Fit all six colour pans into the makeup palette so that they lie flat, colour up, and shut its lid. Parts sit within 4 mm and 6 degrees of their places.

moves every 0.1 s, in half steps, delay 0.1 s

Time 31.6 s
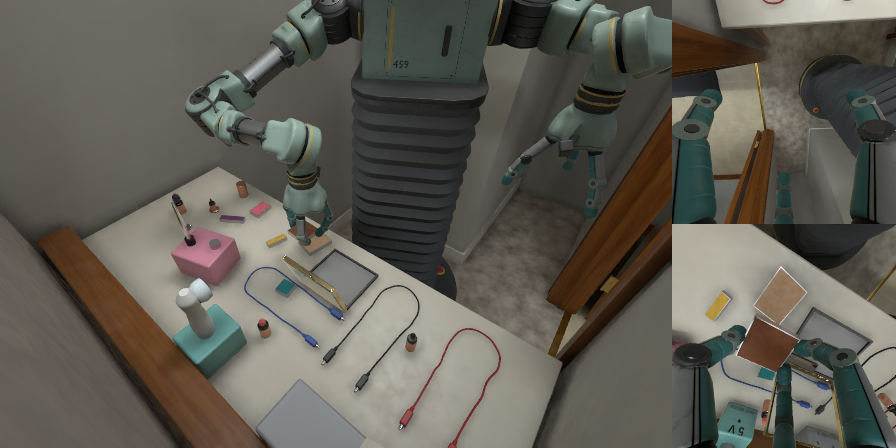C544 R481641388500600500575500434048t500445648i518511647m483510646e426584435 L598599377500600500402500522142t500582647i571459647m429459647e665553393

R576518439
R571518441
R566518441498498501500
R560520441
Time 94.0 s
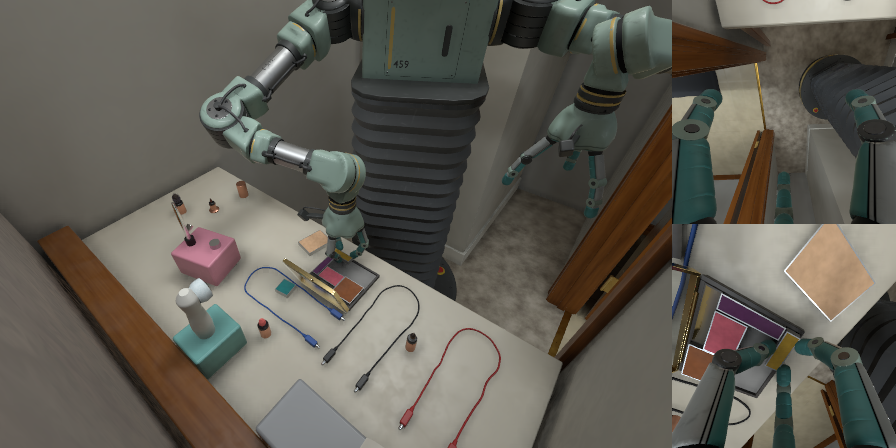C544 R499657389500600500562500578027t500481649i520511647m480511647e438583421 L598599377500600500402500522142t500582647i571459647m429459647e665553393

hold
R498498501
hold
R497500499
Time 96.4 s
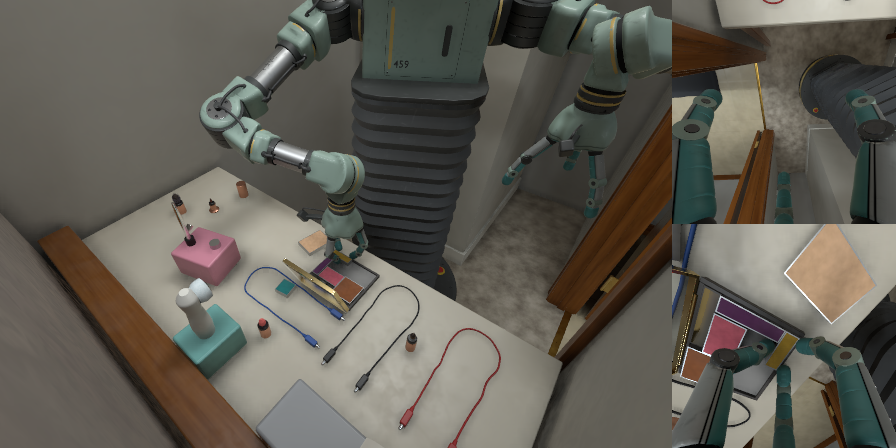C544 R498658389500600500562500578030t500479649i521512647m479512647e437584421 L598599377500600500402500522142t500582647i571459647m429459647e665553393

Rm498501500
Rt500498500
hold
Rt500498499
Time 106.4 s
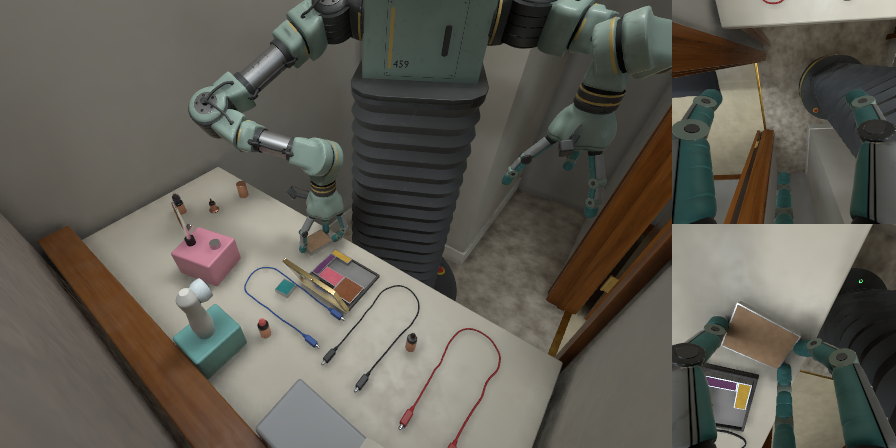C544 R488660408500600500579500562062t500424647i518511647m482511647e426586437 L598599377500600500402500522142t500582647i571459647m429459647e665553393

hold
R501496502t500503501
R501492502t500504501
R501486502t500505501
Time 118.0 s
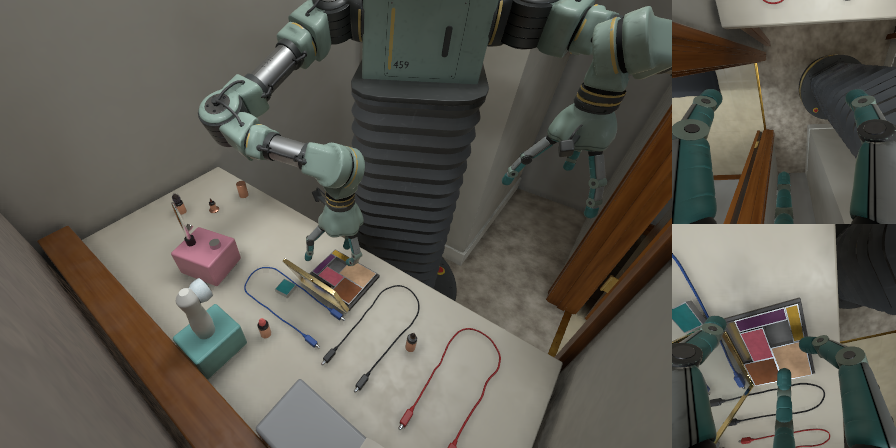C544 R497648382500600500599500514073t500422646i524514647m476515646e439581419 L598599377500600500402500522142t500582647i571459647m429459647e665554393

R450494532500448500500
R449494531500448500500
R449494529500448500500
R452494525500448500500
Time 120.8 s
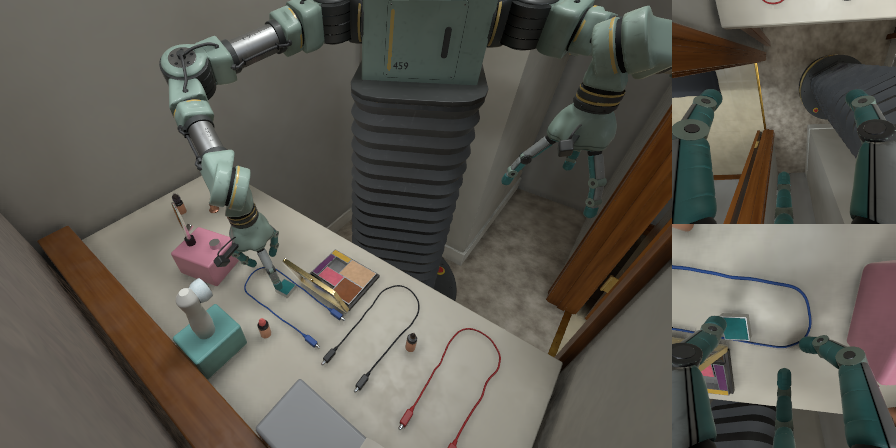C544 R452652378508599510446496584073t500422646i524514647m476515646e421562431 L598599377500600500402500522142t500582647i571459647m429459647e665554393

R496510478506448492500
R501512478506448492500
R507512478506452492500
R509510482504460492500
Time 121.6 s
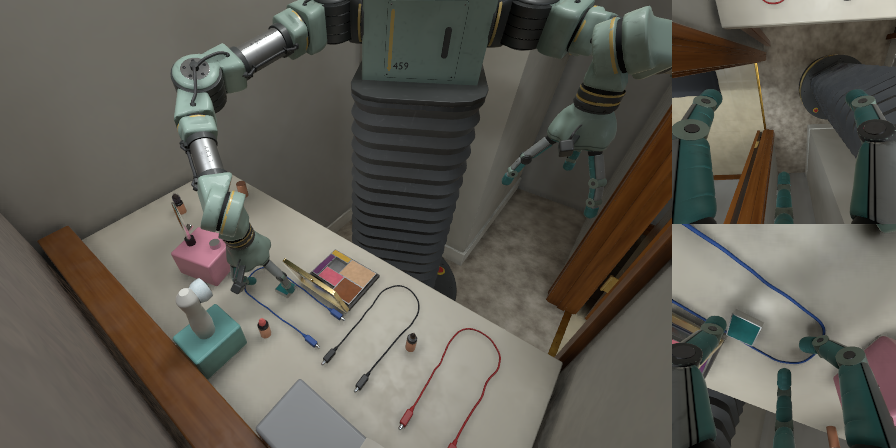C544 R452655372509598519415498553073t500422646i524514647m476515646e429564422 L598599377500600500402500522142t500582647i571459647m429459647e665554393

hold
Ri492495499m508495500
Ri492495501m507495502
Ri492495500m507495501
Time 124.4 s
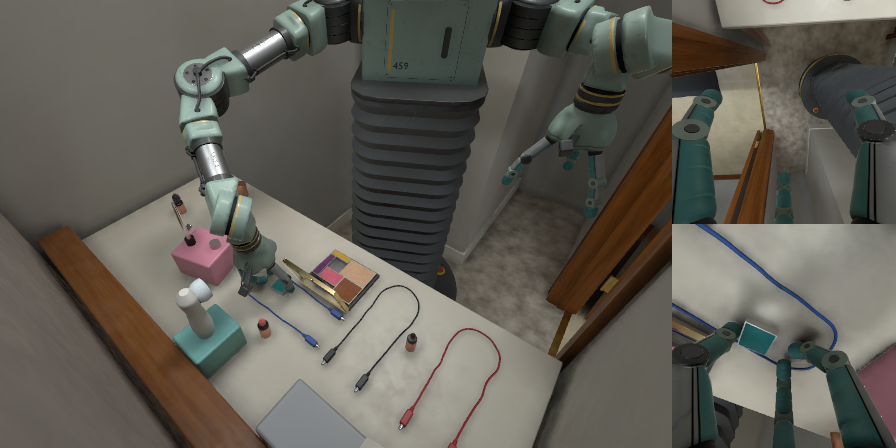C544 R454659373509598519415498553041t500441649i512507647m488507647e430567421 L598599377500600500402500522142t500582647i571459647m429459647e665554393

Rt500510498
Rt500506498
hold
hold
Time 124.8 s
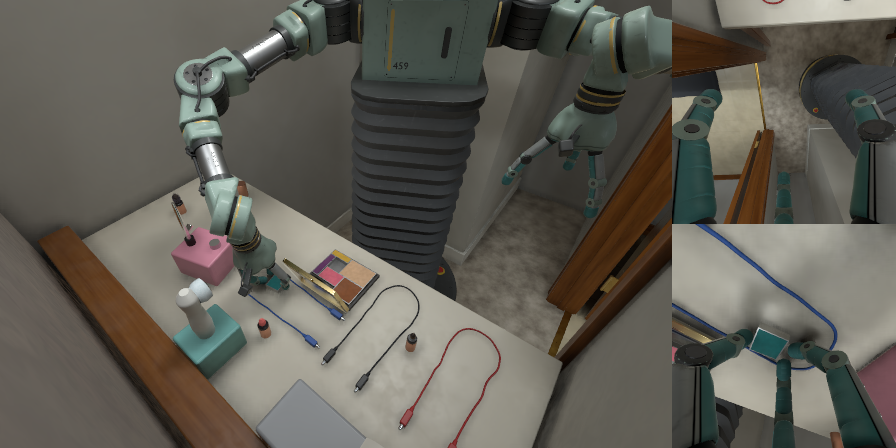C544 R454659373509598519415498553034t500453647i512507647m488507647e430567421 L598599377500600500402500522142t500582647i571459647m429459647e665554393

hold
hold
R499498503498498501500
R495498504494498502500
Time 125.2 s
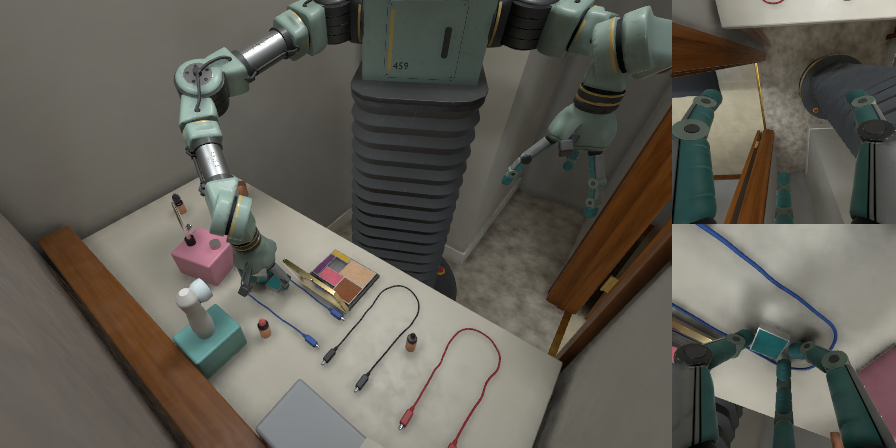C544 R454659373509598519415498553033t500453647i512507647m488507647e430567421 L598599377500600500402500522142t500582647i571459647m429459647e665554393

R490500508491496505500
R486500509487496507500
R487500511484494508500
R489500510482494509500
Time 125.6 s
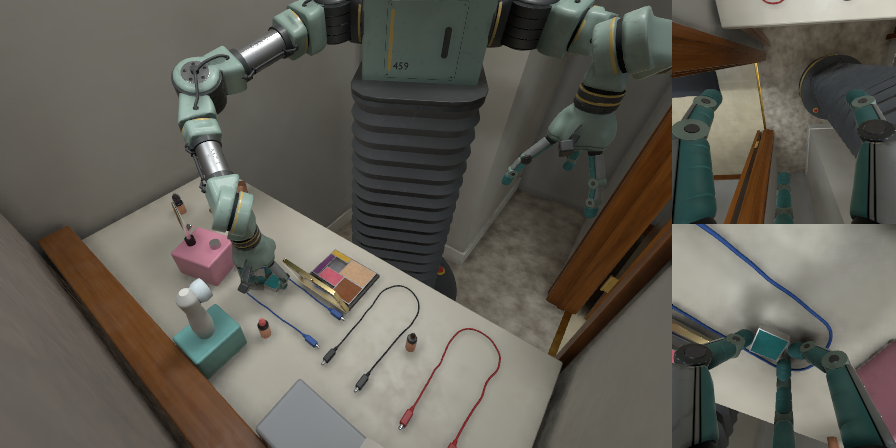C544 R453659374507599514414498551033t500453647i512507647m488507647e428566423 L598599377500600500402500522142t500582647i571459647m429459647e665554393

R491500510482494509500
R494500506482494509500
R494498506485494505500
R498498505487494505500
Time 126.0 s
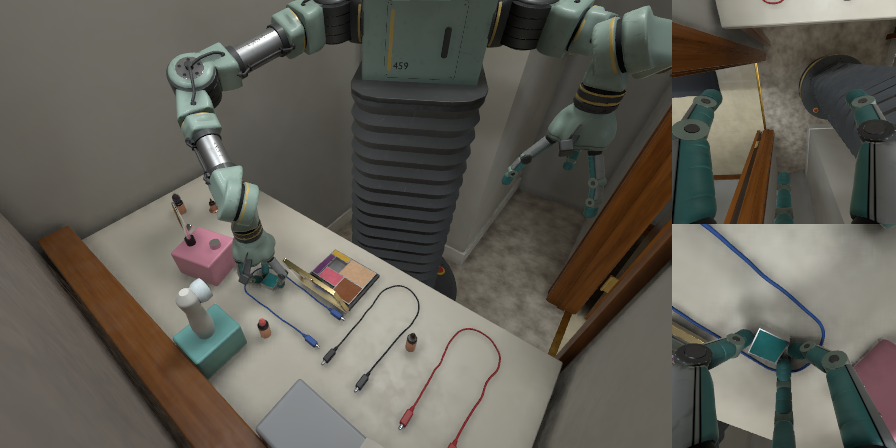C544 R451660375502600504413499549033t500453647i512507647m488507647e424565427 L598599377500600500402500522142t500582647i571459647m429459647e665554393

hold
hold
hold
hold
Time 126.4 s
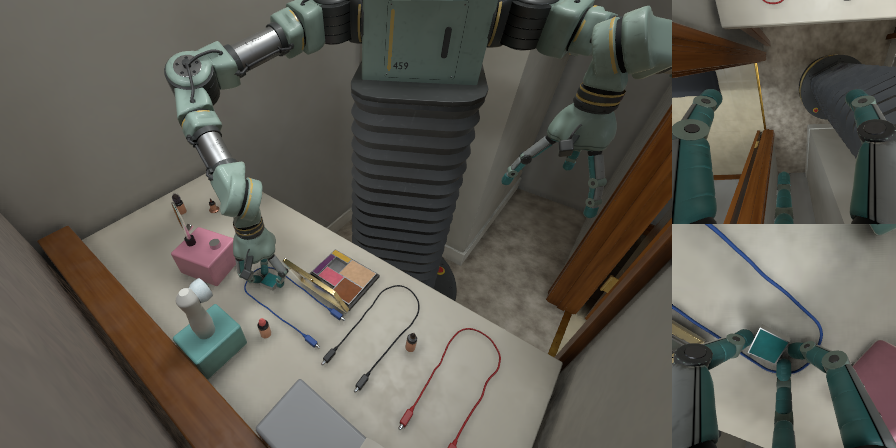C544 R451660375500600500412500547033t500453647i512507647m488507647e423565429 L598599377500600500402500522142t500582647i571459647m429459647e665554393

Rt500504500
hold
Rt500504500
R501496502t500504500
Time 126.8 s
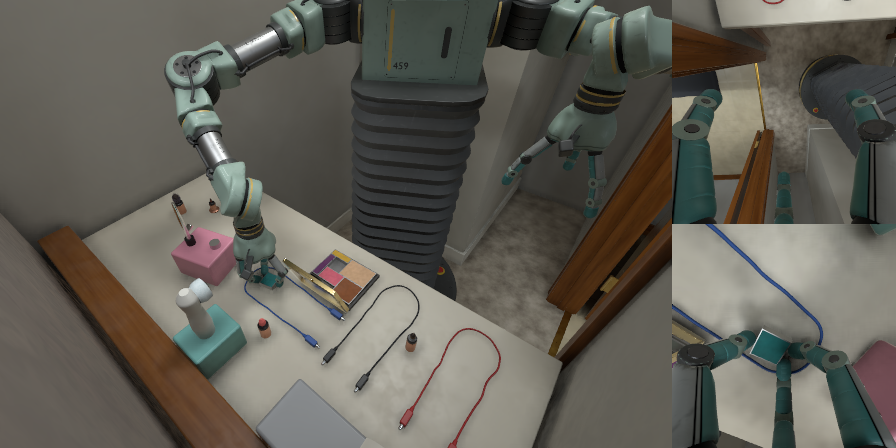C544 R451660375500600500412500547031t500456647i512507647m488507647e423565429 L598599377500600500402500522142t500582647i571459647m429459647e665554393

Rt500504500
Rt500504500
Ri500499500
Ri500498500m500498499
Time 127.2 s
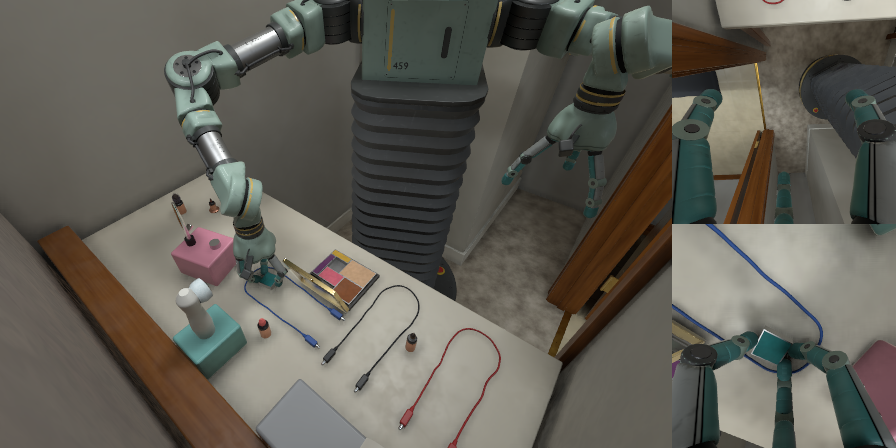C544 R451660375500600500412500547030t500459647i512508647m488508647e423565429 L598599377500600500402500522142t500582647i571459647m429459647e665554393

hold
Ri500497499m500497499
hold
hold
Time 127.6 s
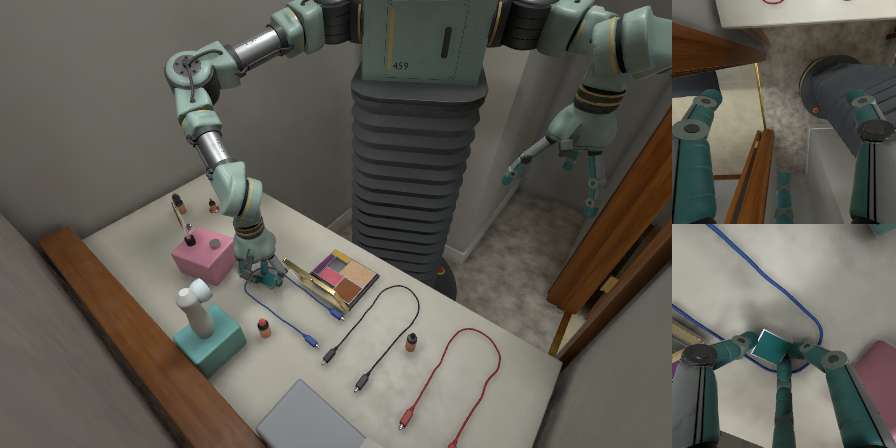C544 R451660375500600500412500547030t500458647i512507647m488507647e423565429 L598599377500600500402500522142t500582647i571459647m429459647e665554393

R499494503
R499492503
R499486503
R499482503
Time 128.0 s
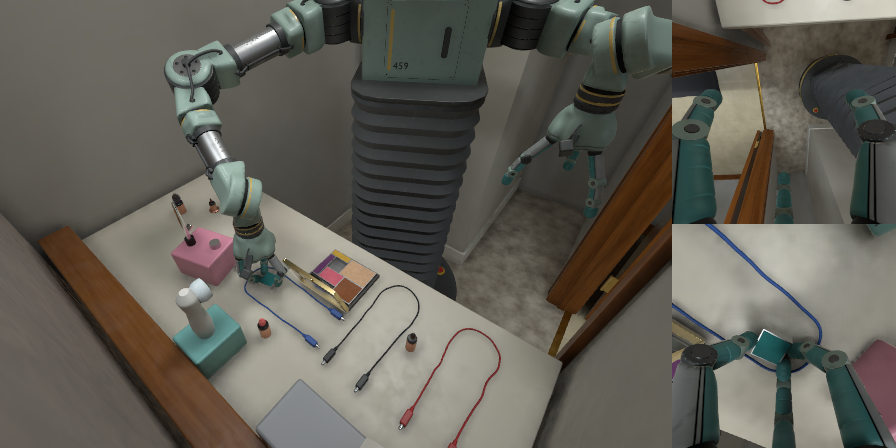C544 R451659375500600500412500547030t500458647i512507646m488507647e423565429 L598599377500600500402500522142t500582647i571459647m429459647e665554393

R499478503
R499478504
R501480504
R501484504
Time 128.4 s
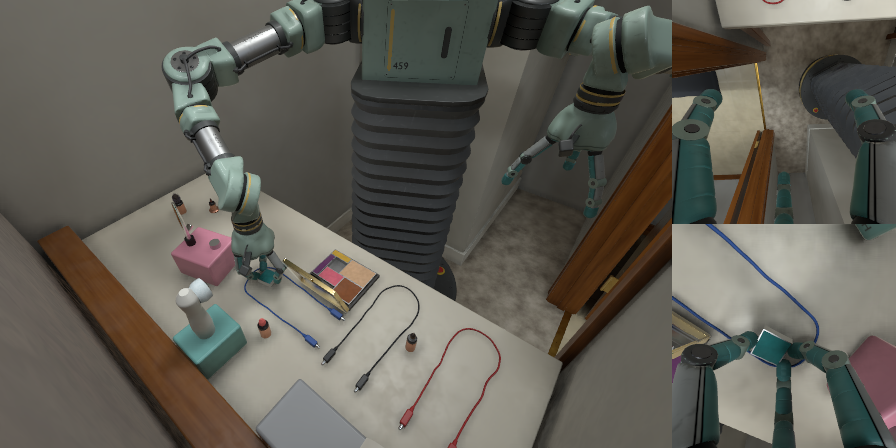C544 R450656375500600500412500547030t500458647i512507646m488507647e422563430 L598599377500600500402500522142t500582647i571459647m429459647e665554393

R501490502
hold
hold
R506492511500506500500
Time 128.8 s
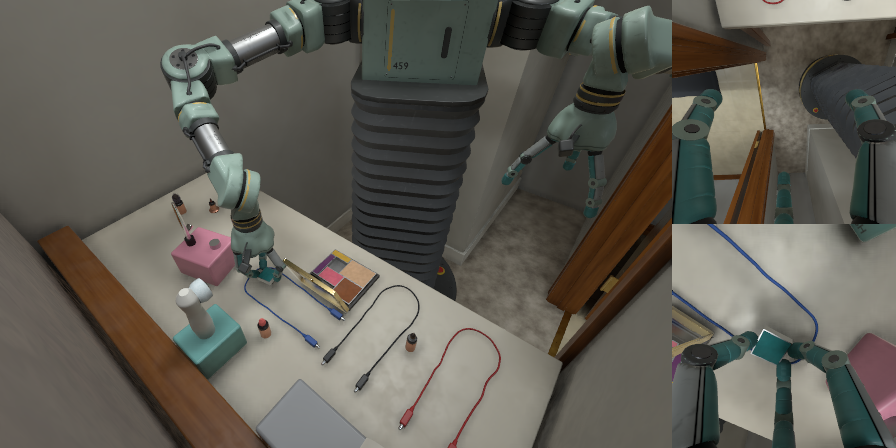C544 R450655375500600500412500547030t500458647i512507646m488507647e422562430 L598599377500600500402500522142t500582647i571459647m429459647e665554393

R514486523500510500500
R527480539500518500500
R539478552500522500500
R548482559500520500500e491490512
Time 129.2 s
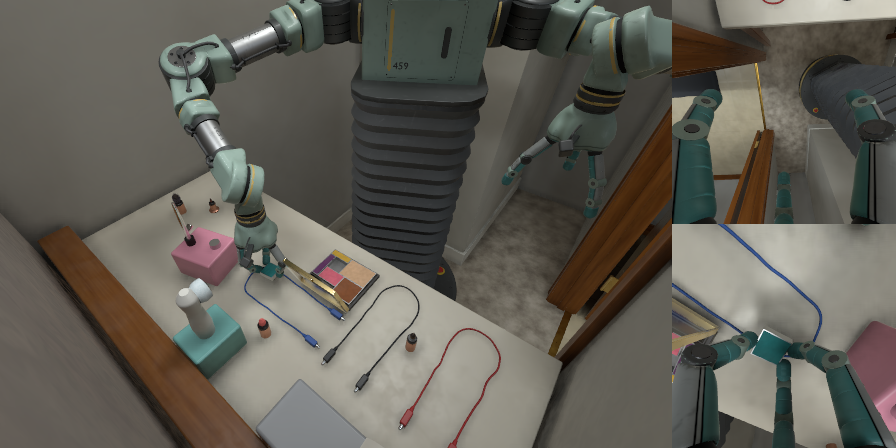C544 R453653378500600500415500552030t500458647i512507646m488507647e421561431 L598599377500600500402500522142t500582647i571459647m429459647e665554393

R555486561500518500500
R561490559500514500500
R564492556500512500500
R567494546500510500500
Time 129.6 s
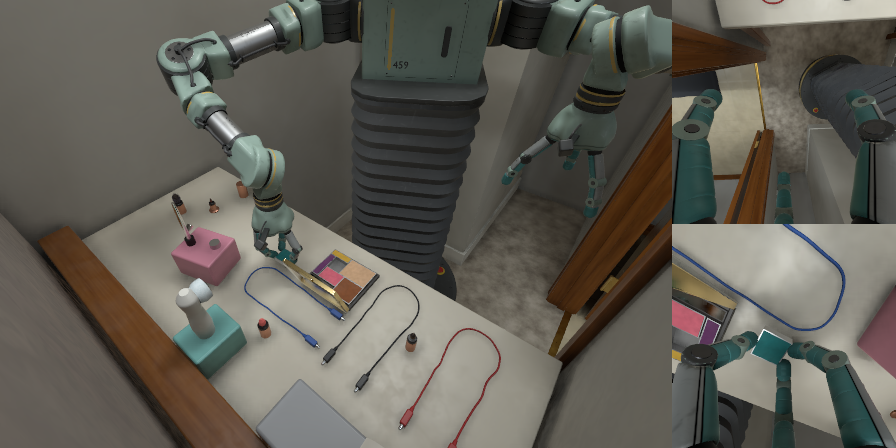C544 R461651387500600500420500560030t500458647i512507646m488507647e419560434 L598599378500600500402500522142t500582647i571459647m429459647e665554393

R569496535
R576498518502504499500
R582500503
R581502491502502499500
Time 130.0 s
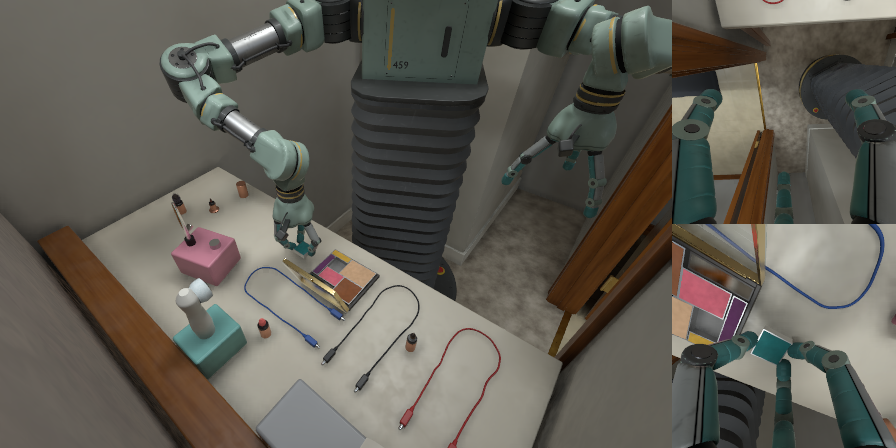C544 R473651392500600500422500563030t500458647i512507646m488507647e421562431 L598599378500600500402500522142t500582647i571459647m429459647e665554393

R578504481500502500500
R573508472
R569510467
R558512467
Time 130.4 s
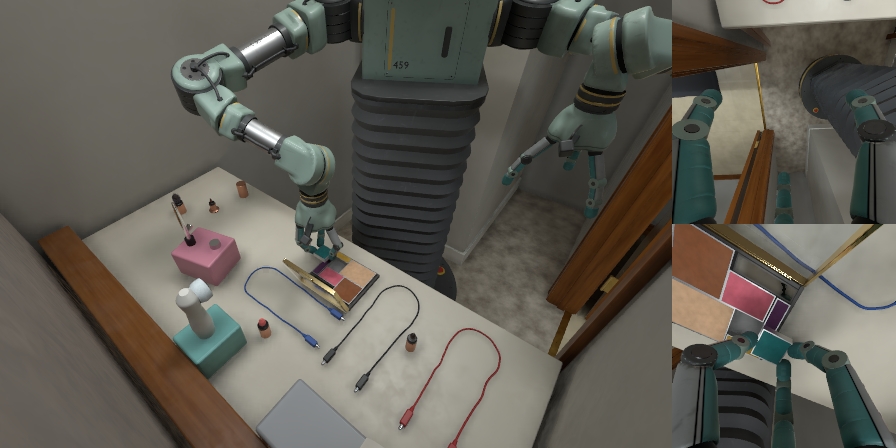C544 R485652389500600500423499564030t500458647i512507646m488507647e428565422 L598599377500600500402500522142t500582647i571459647m429459647e665554393

R545510471
R528506482
hold
hold
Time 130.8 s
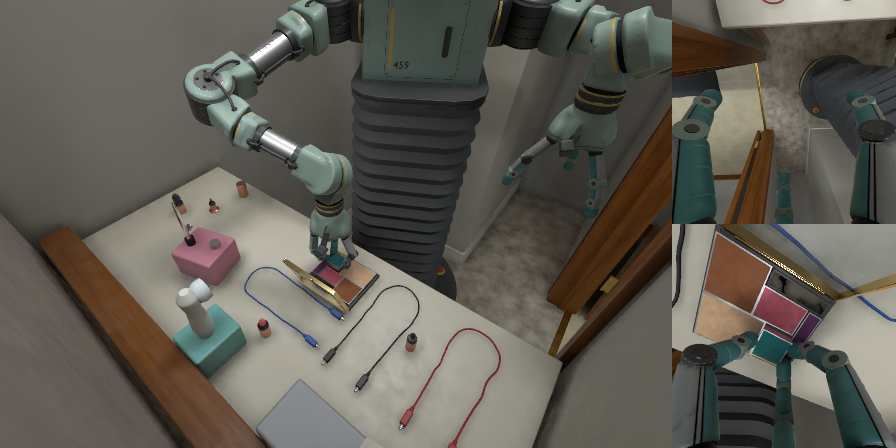C544 R492654384500600501423499564030t500458647i512507646m488507647e435567416 L598599377500600500402500522142t500582647i571459647m429459647e665554393

hold
hold
R497500503
hold
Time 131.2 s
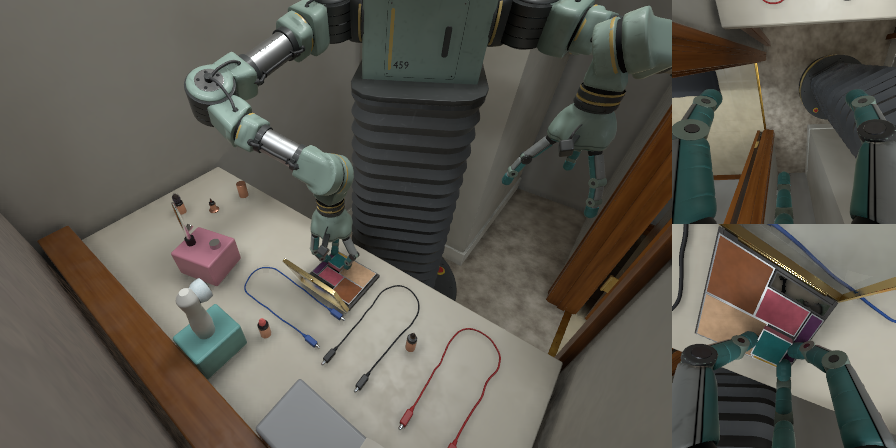C544 R492654384500600500423500564030t500458647i512507646m488507647e436568415 L598599377500600500402500522142t500582647i571459647m429459647e665554393

R495502504
R496502506498498501500
R494502506
hold
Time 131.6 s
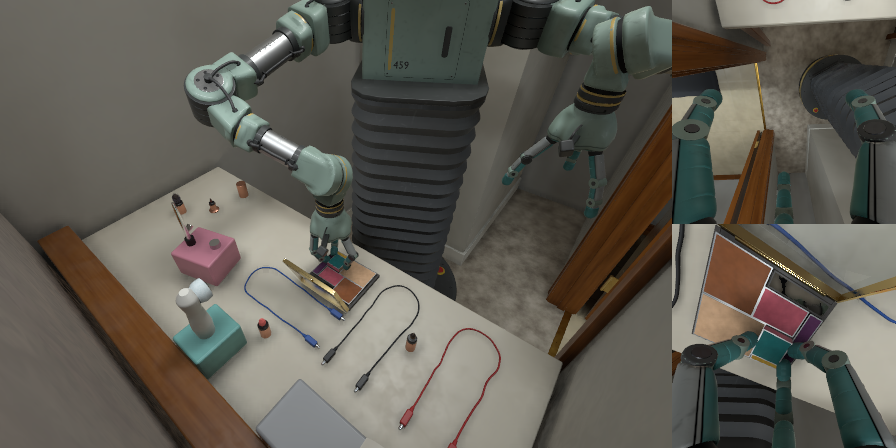C544 R492655384500600500423500564030t500458647i512507646m488507647e436568416 L598599377500600500402500522142t500582647i571459647m429459647e665554393

R495500504500498500500
hold
hold
hold
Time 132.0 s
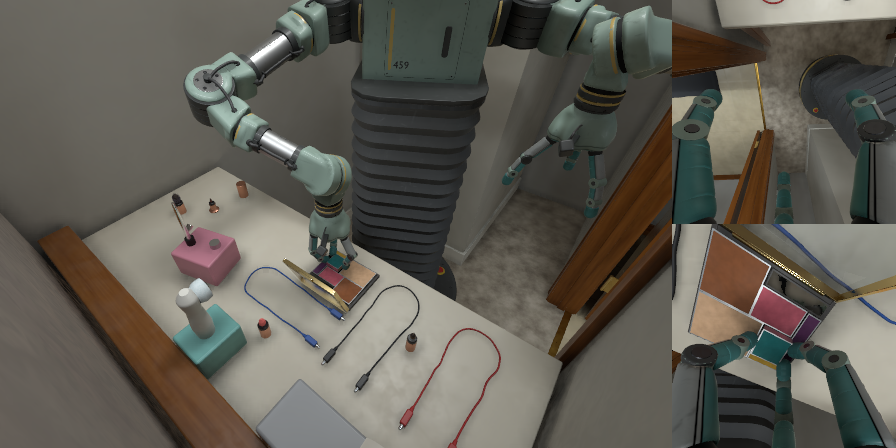C544 R491655385499600500422500563030t500458647i512507646m488507647e435568416 L598599377500600500402500522142t500582647i571459647m429459647e665554393

hold
R501496502
hold
hold
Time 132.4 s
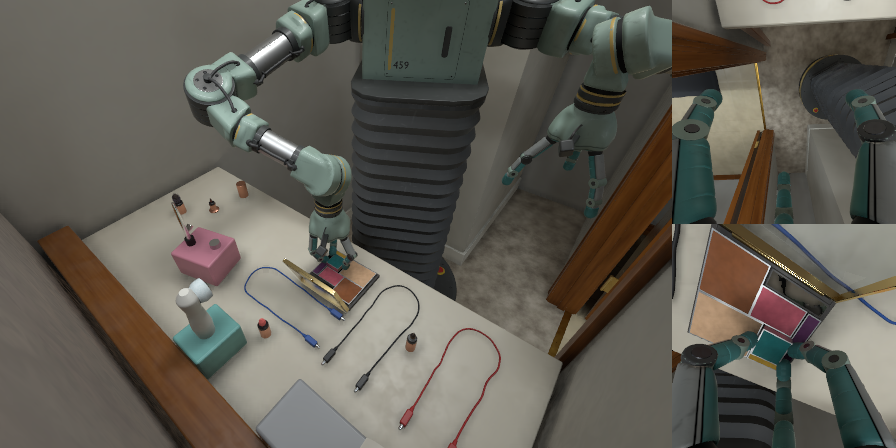C544 R491655385499600500422500563030t500458647i512507646m488507647e435568416 L598599377500600500402500522142t500582647i571459647m429459647e665554393

R501498502
hold
hold
hold
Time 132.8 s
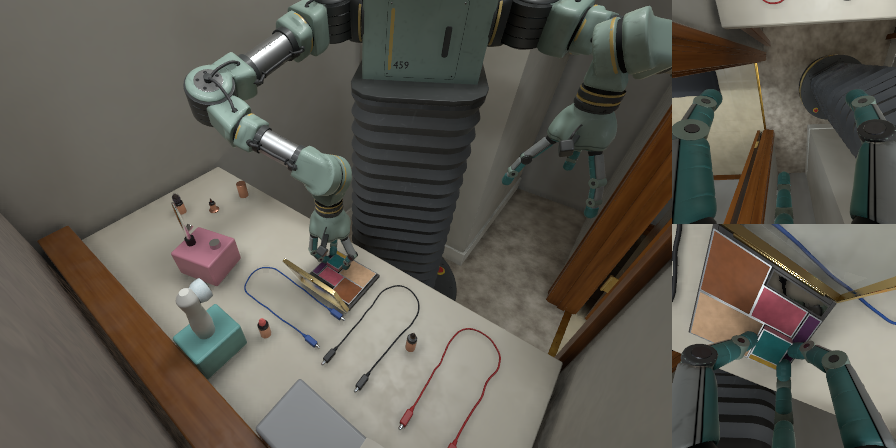C544 R491655385499600500422500563030t500458647i512507646m488507647e435568416 L598599377500600500402500522142t500582647i571459647m429459647e665554393

R500498500
hold
hold
hold
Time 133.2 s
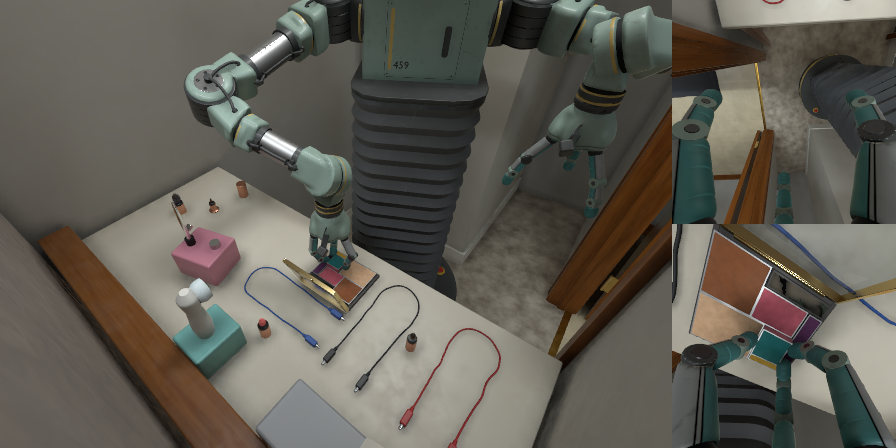C544 R491655384499600500422500563030t500458647i512507646m488507647e435568416 L598599377500600500402500522142t500582647i571459647m429459647e665554393

R499500503
R499500504
hold
R499500504
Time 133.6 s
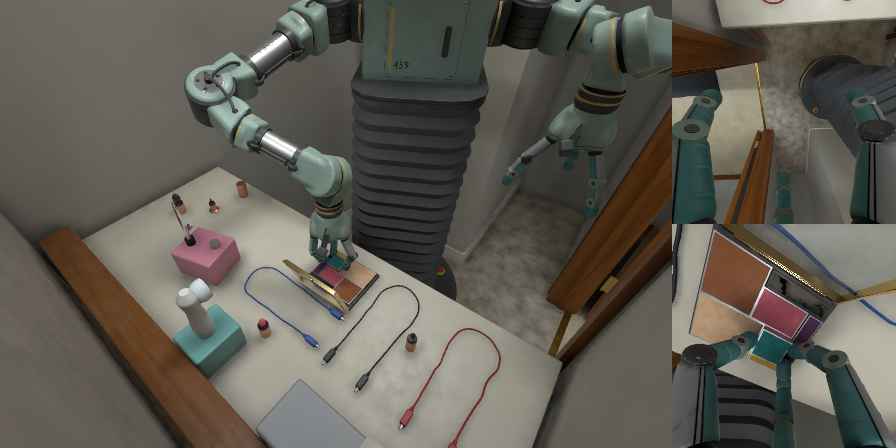C544 R492656384500600500422500563030t500458647i512507646m488507647e436568416 L598599377500600500402500522142t500582647i571459647m429459647e665554393

hold
R499500503
hold
hold
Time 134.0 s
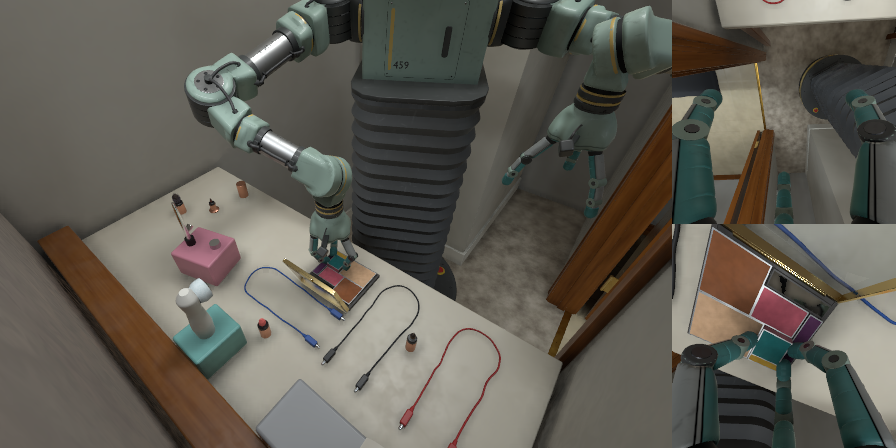C544 R492656385499600500422500563030t500458647i512507646m488507647e436568416 L598599377500600500402500522142t500582647i571459647m429459647e665554393

Rt500495500i502501500m498501500
Rt500494501
Rt500494501
Rt500495500
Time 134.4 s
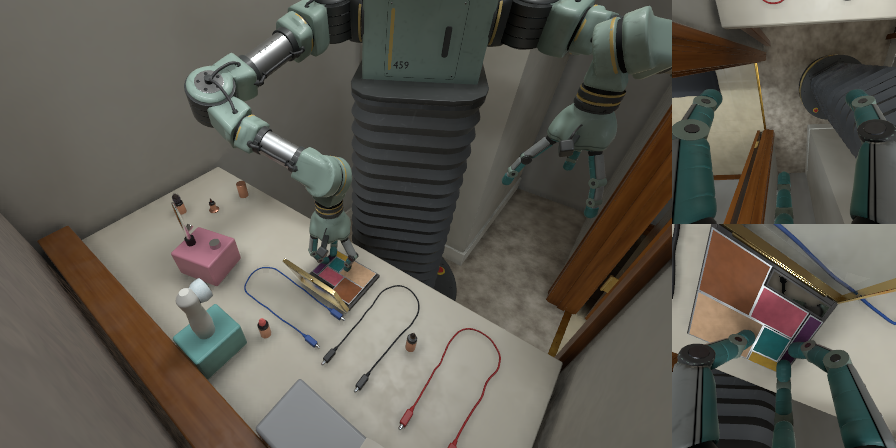C544 R491656385500600500422500563035t500454648i513507646m486507646e436568416 L598599377500600500402500522142t500582647i571459647m429459647e665554393

Rt500497499i501501500m499501500
Rt500499499i501501500m499501500
Rt500502500i501501500m499501500
Rt500502500i501501500m499501500
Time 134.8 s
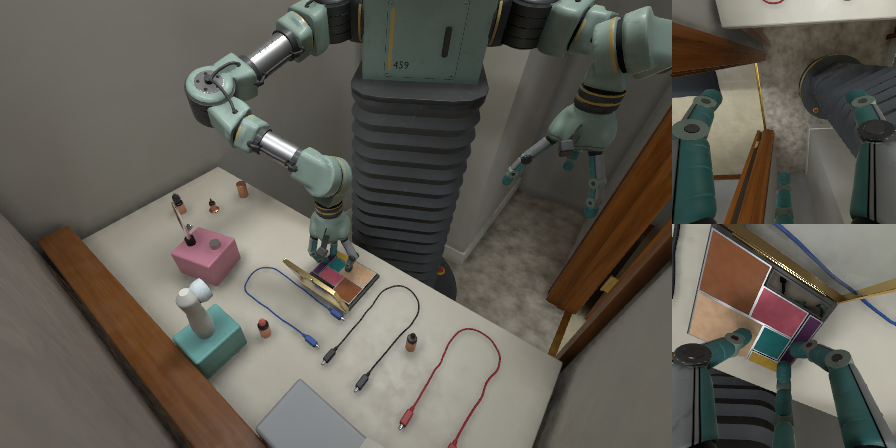C544 R491656385500600500422500563039t500451647i514508646m485508647e436568416 L598599377500600500402500522142t500582647i571459647m429459647e665554393

Ri502501500m499501500
Rm499501500
Rm498501500
Rt500501500i502501500
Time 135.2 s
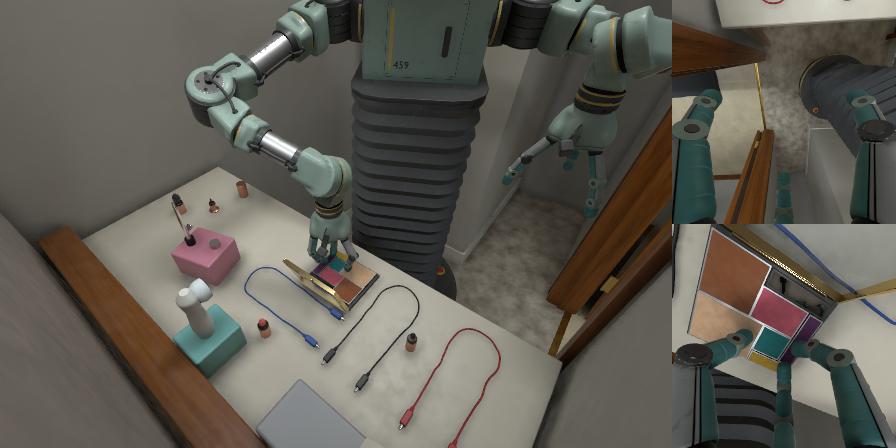C544 R491656385499600500422500563040t500452647i516509646m484509647e436568416 L598599377500600500402500522142t500582647i571459647m429459647e665554393

hold
Rm498501500
R501494502i502501500
R501490504i502501500m498501500
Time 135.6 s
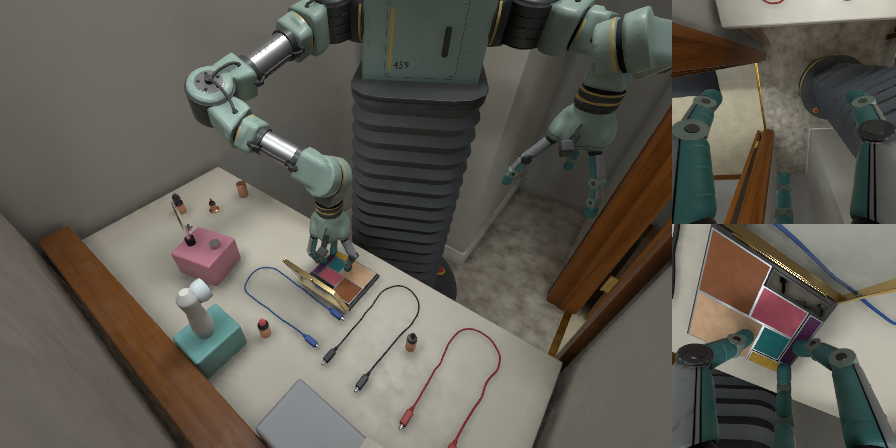C544 R491656385500600500422500563042t500453647i517510646m482510646e436568416 L598599377500600500402500522142t500582647i571459647m429459647e665554393

R501484504i502501500m498501500
R501482502
R499482503
R498480501
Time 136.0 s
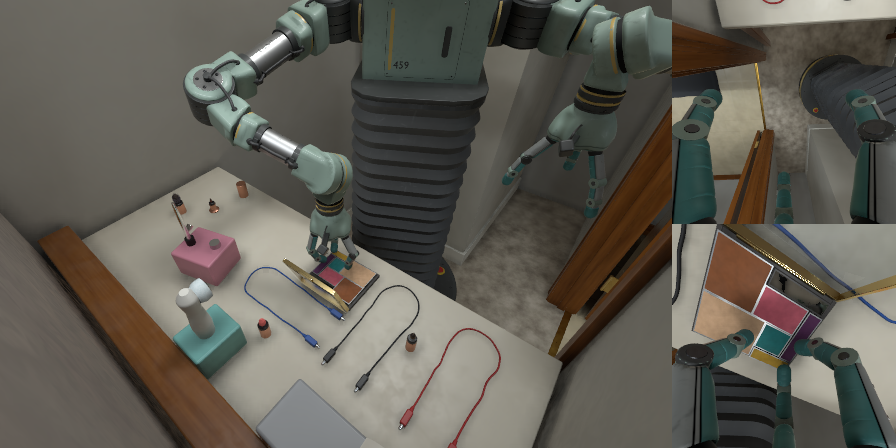C544 R492654385500600500422500563045t500453647i519511646m480511647e435568416 L598599377500600500402500522142t500582647i571459647m429459647e665554393

R498484501
hold
R501494502
hold
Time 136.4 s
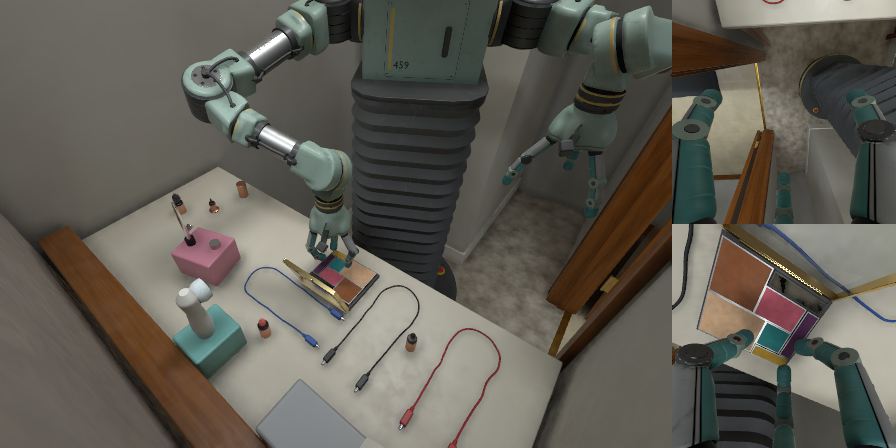C544 R492652385500600500422500563045t500453647i519511646m480511647e435566416 L598599377500600500402500522142t500582647i571459647m429459647e665554393

hold
hold
R501488502500508500500t500504499i504502500m496502500
R501476502500516500500t500512499
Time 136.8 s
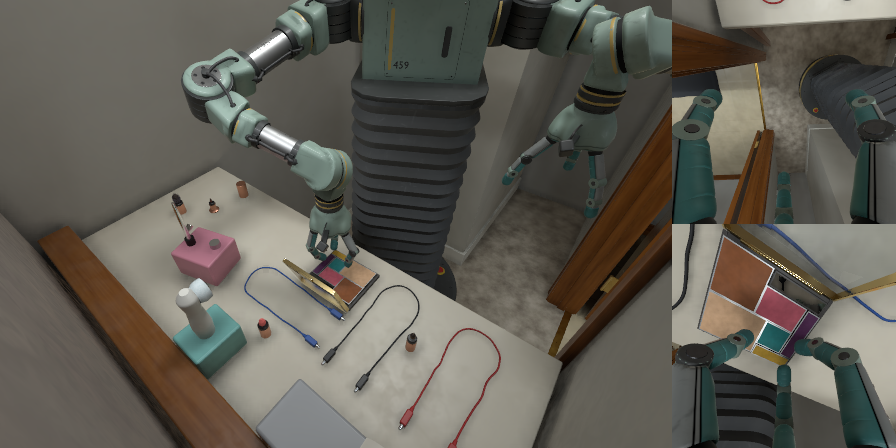C544 R492652385499600500422500563045t500453647i519511646m480511647e435566416 L598599377500600500402500522142t500582647i571459647m429459647e665554393

R502460499500528500500t500512500
R502448495500538500500t500512500
R504442492500544500500t500505500i499500500m501500500
R503440490500546500500t500505498i491495496m509495496
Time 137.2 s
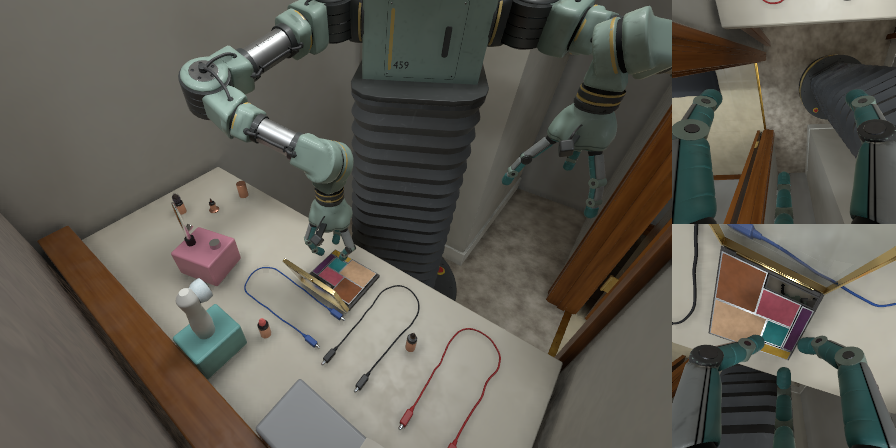C544 R492646384499600500433500574041t500468647i523513646m477513647e434564416 L598599377500600500402500522142t500582647i571459647m429459647e665554393

R500444489500546500500t500503500i501500500m500501500
R499446485500548500500t500504499i496498498m504497498
R498450484500548500500t500511497i489494495m511493495
R500452483500548500500t500500501i501501501m498501501
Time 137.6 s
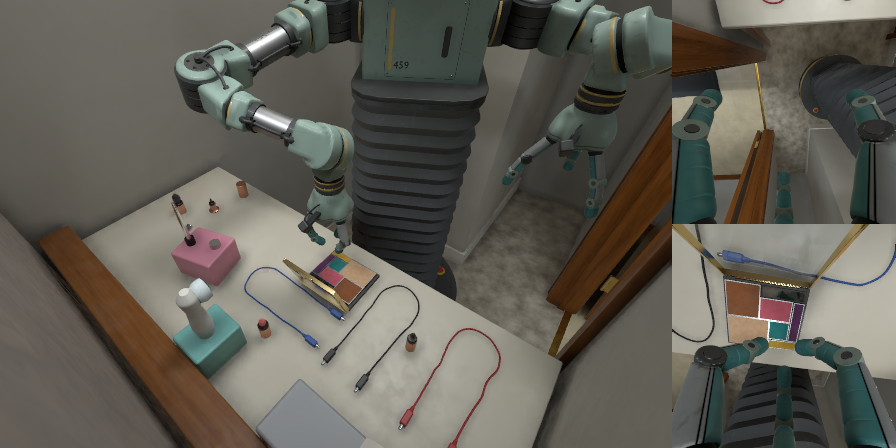C544 R492638382500600500454500589032t500472645i519511645m481511645e434561416 L598599377500600500402500522142t500582647i571459647m429459647e665554393

R498456482500548500500t500504499i497498499m503498499
R497458480500548500500t500496502i510505504m491506504
R495460474500546500500
R492460471500546500500
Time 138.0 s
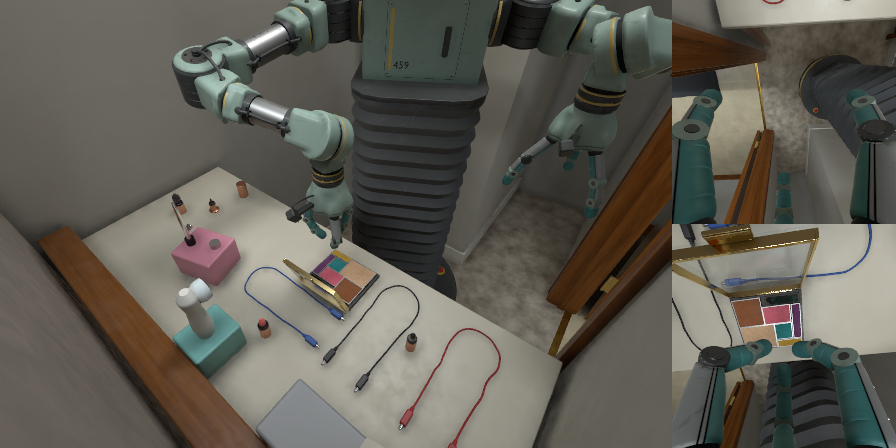C544 R492631378500600500479500598029t500475645i519511645m481511645e434558415 L598599377500600500402500522142t500582647i571459647m429459647e665554393

R489462468500546500500i503502501
R486466467498548501500
R486472465498548501500m499500500
R485478463498548501500
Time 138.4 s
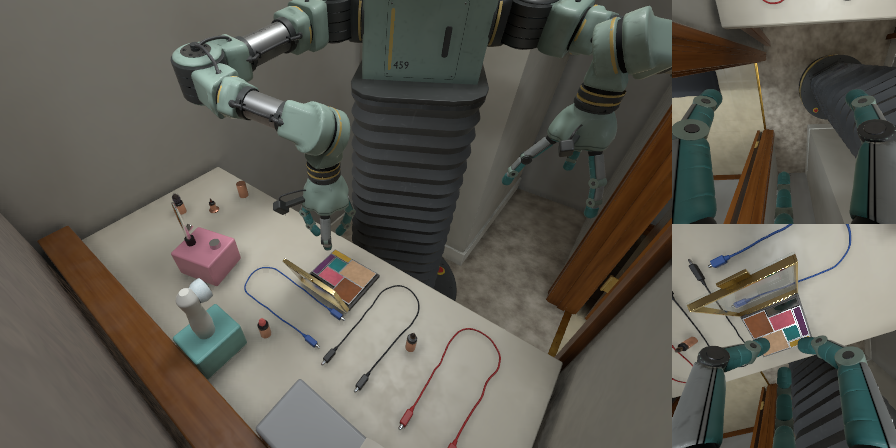C544 R491625373500600500504500600037t500473646i523513647m477514647e435556414 L598599377500600500402500522142t500582647i571459647m429459647e665554393

R484486461500548500500
R482492462500548500500
R481498458500546500500
R480502456500546500500
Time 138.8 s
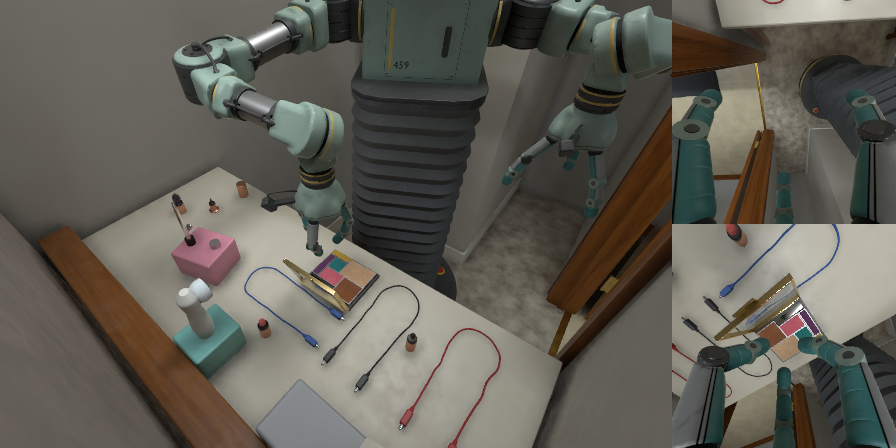C544 R488623366500600500530500595038t500473646i523513647m477513647e436556413 L598599377500600500402500522142t500582647i571459647m429459647e665554393

R478506455500546500500
R473508454498546501500
R471516459498540501500
R474520467498532501500
